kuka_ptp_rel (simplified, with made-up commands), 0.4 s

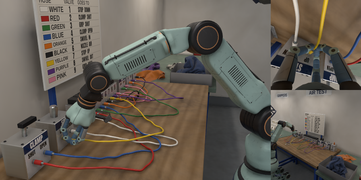R joints -27 22 80 -23 45 -52, 601 236 47, 42 0 -91, 0 100 0, 2, tips 0 -13 146, 6 4 146, -4 5 145. Torso joints 73. Base. Camera 173 887 461, 28 -91 -30, -96 -29 -1

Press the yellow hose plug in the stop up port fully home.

PTP_REL {A1 0.95, A2 2.99, A3 -5.18, A4 1.66, A5 1.97, A6 -2.43}
GRIP(0.0)
SET_thumb({thumb_x 0.0, thumb_y 1.0, thumb_z 0.5})
SET_index({index_x -1.2, index_y -1.5, index_z -0.9})
SET_middle({middle_x 1.8, middle_y -1.4, middle_z -0.6})
SET_base({forward -0.4, left 0.0, turn_left 0.02})
